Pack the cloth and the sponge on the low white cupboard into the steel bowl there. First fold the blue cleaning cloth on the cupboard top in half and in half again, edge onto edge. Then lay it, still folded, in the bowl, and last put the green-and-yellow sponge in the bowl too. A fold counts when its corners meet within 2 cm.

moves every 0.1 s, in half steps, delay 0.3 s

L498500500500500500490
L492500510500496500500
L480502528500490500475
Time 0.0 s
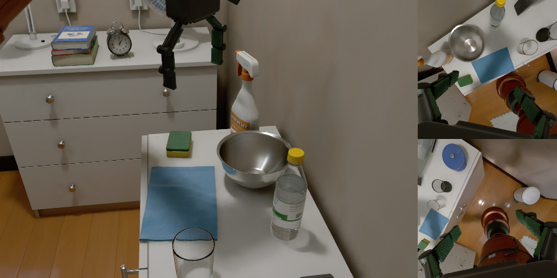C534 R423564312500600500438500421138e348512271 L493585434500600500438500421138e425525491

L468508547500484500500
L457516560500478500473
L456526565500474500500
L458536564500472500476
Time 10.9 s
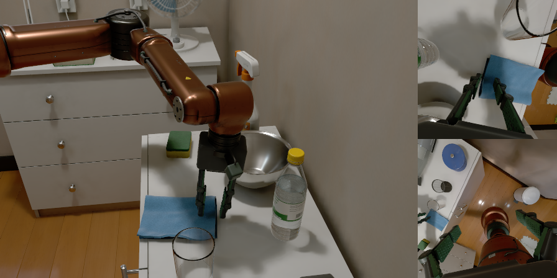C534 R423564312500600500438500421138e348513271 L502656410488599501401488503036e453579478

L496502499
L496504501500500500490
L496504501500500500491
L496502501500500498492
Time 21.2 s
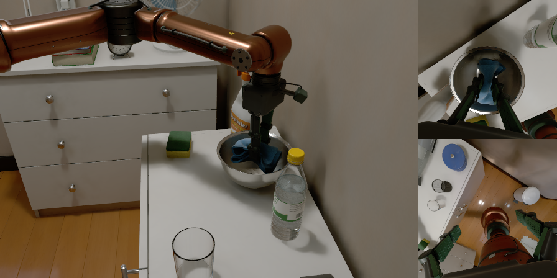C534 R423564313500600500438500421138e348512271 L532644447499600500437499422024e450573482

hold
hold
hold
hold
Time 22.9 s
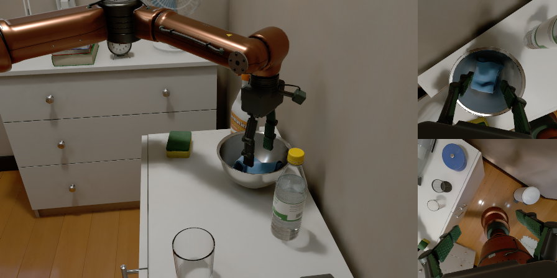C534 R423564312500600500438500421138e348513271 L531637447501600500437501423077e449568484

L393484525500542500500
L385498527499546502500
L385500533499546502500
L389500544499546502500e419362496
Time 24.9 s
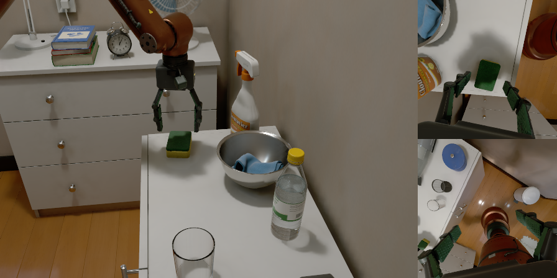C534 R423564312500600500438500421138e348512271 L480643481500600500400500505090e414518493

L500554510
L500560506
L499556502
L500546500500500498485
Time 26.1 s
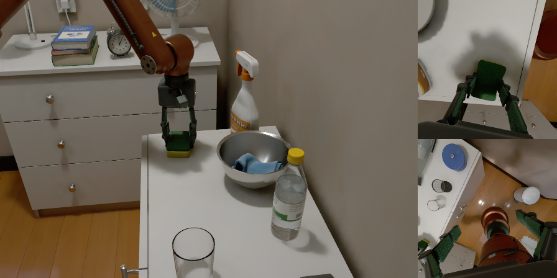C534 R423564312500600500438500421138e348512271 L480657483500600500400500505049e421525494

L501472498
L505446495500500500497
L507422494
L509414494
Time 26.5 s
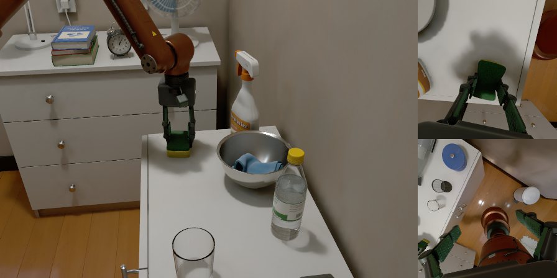C534 R423564313500600500438500421138e348512271 L480656483500600500400500505047e420524494

L505434495
hold
hold
hold
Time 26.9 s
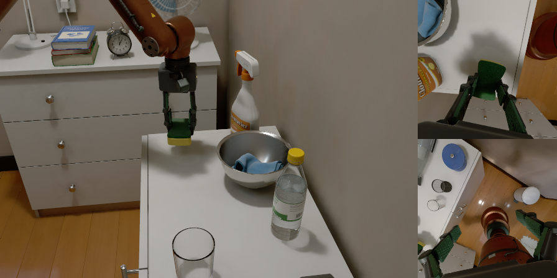C534 R423564312500600500438500421138e348512271 L482643482500600500400500505046e414518493

hold
hold
hold
hold
L508480484500490500500
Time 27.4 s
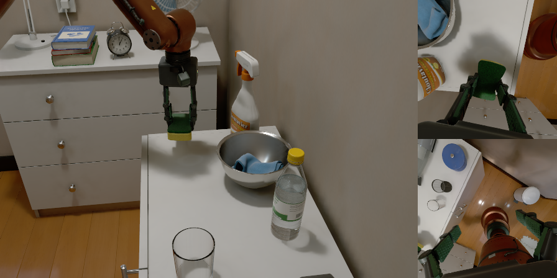C534 R423564312500600500438500421138e348512271 L482641482500600500400500505046e414518493

L518460465500478500500
L529444443500466500500
L534444430500460500500
L539454418500458500500
L546466412500458500500
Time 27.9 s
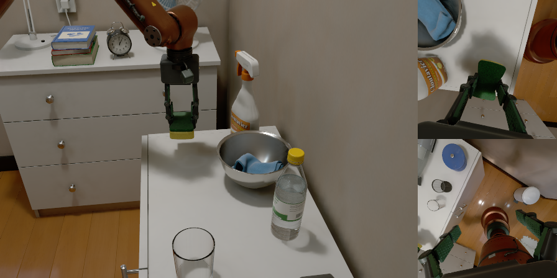C534 R423564313500600500438500421138e348512271 L484636477500600500400500495046e414517493

L560478411500458500500
L572486416500456500500
L582494434500456500500
L584498450500456500500
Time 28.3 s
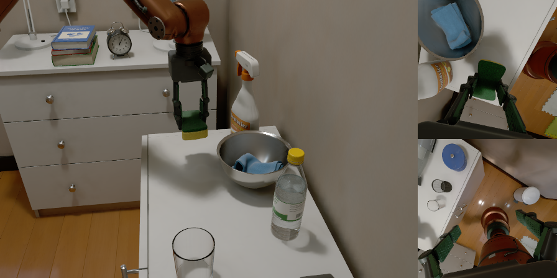C534 R423564312500600500438500421138e348512271 L492630463500600500405500470046e419521493

L592500465500456498500
L598500471500456498500
L601506477500456498500
L598512478500458498500
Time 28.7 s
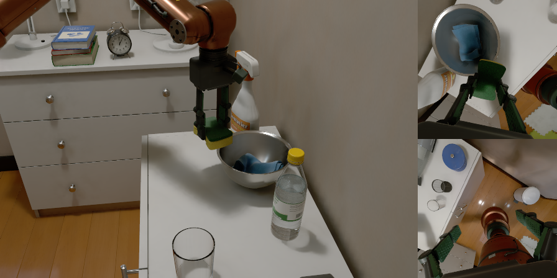C534 R423564313500600500438500421138e348512271 L507629453499600501416500446046e431538494

L584528481500464498500
L566542485501472498500
L543562491501484498500
L524574496
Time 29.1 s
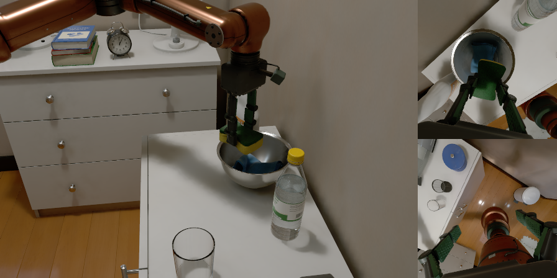C534 R423564313500600500438500421138e348512271 L524631449499600499432499427046e444559489

L510574500
L504562501
L500540500
hold
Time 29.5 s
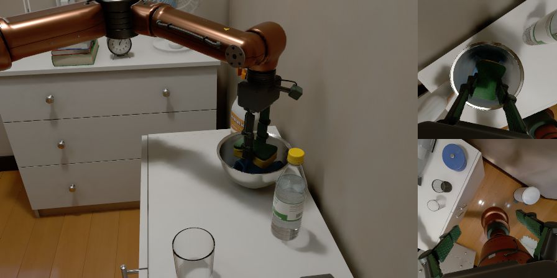C534 R423564312500600500438500421138e348512271 L529642448499600500437499422046e448569485

hold
hold
hold
L500498500500500500513
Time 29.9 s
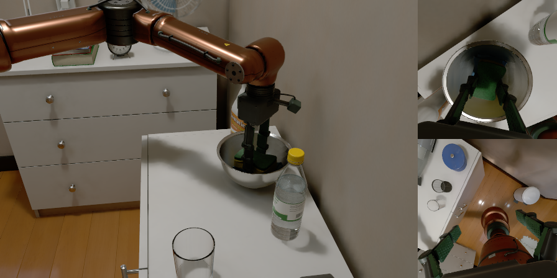C534 R423564312500600500438500421138e348512271 L530647448500600500437500422046e448571485

L500496500500500500528
L500494500
L500492500500500500520
L500484500
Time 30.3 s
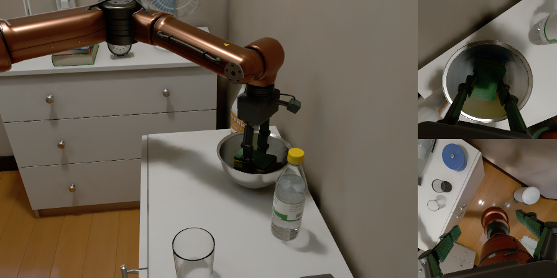C534 R423564312500600500438500421138e348512271 L530647448500600500437500422058e448571485

L498474500500500500508
L498458499
L498440499
L498418499
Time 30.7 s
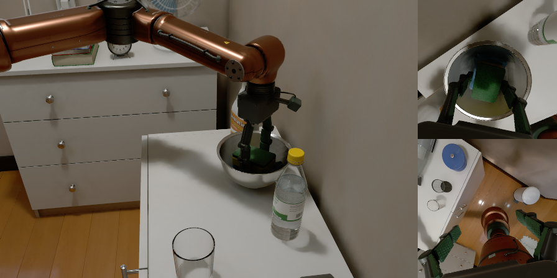C534 R423564312500600500438500421138e348512271 L530645448500600500437500422080e448570485

L492398502500500500503
L475390506
L452392514500500500507
L421414524
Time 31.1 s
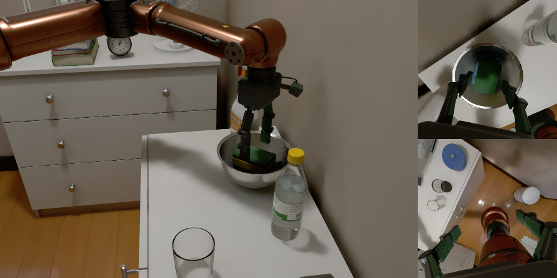C534 R423564312500600500438500421138e348512271 L529633448500600500437500422083e447565486

L398436530500500502510
L385460533
L380472532499500502507e395340510
L392482529e404366497
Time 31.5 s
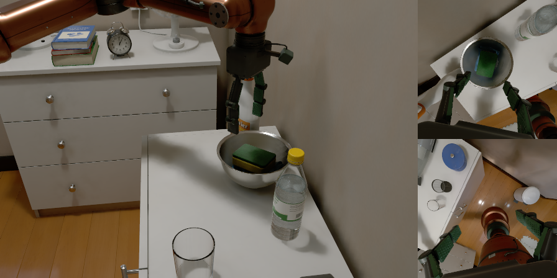C534 R423564313500600500438500421138e348512271 L518617451501600500437501422094e438548492

L414486526
L445494518
hold
hold
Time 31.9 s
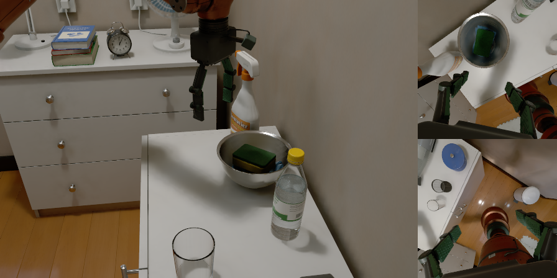C534 R423564312500600500438500421138e348513271 L500613456501600500437501422101e421524493

hold
hold
hold
hold
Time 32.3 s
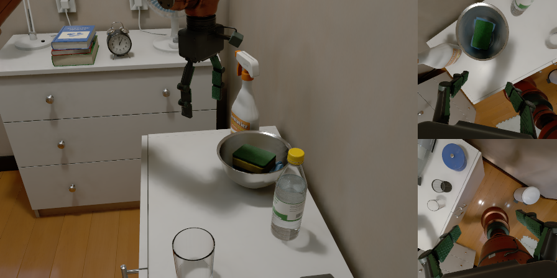C534 R423564312500600500438500421138e348513271 L497613457500600500437500422101e418521493

hold
hold
L498498500
hold
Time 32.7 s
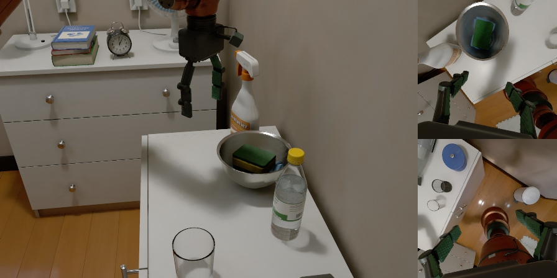C534 R423564313500600500438500421138e348512271 L497613457500600500437500422101e419521493

hold
hold
hold
hold
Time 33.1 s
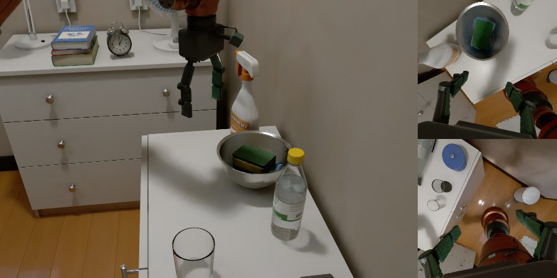C534 R423564313500600500438500421138e348512271 L497613457500600500437500422101e418521493

done
